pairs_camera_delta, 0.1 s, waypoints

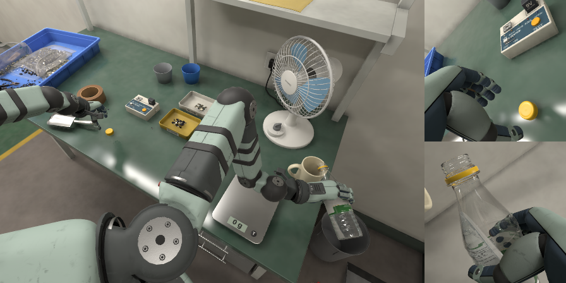R 358 164 663, 70 51 51, 72 -45 -53, 46, tips 13 10 104, 17 68 105, 4 70 105, -10 71 102. L -424 -78 875, -1 63 78, -1 78 -63, 50, tips 13 -8 104, 18 -71 105, 3 -71 105, -11 -70 102. Camera 1485, 1 -63 -78

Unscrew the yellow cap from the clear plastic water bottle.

R: position x=+0 y=-3 z=-3 rotation rx=-5.6 ry=+0.8 rz=-0.7 grip=-15 thumb thumb_x=+3 thumb_y=+38 thumb_z=-11 index index_x=+0 index_y=-21 index_z=-4 middle middle_x=+0 middle_y=-13 middle_z=-3 ring ring_x=+1 ring_y=-6 ring_z=-1 | L: position x=-5 y=-1 z=-57 rotation rx=-0.2 ry=+0.0 rz=+0.0 grip=+1 thumb thumb_x=+0 thumb_y=+1 thumb_z=+0 index index_x=+0 index_y=+0 index_z=+0 middle middle_x=+0 middle_y=+0 middle_z=+0 ring ring_x=+0 ring_y=+0 ring_z=+0
